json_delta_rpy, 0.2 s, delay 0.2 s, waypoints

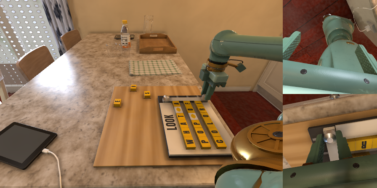R 292 -586 61, 0 0 -100, -76 65 0, 24. L 320 189 315, 0 0 -100, 0 -100 0, 110. Base. Head -45 36. Camera 153 -62 406, 57 -57 -59, -71 -71 0

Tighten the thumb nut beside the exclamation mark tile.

{"right": {"position": {"x": 1.4, "y": 0.8, "z": 0.4}, "rotation": {"roll": 0.7, "pitch": 0.2, "yaw": -48.5}, "grip": 0.18}, "left": {"position": {"x": 1.0, "y": 0.3, "z": -0.7}, "rotation": {"roll": -0.1, "pitch": 0.0, "yaw": 0.0}}, "base": {"forward": 0.2, "left": -0.2, "turn_left": 0.0}, "head": {"pan": 0.7, "tilt": 0.2}}
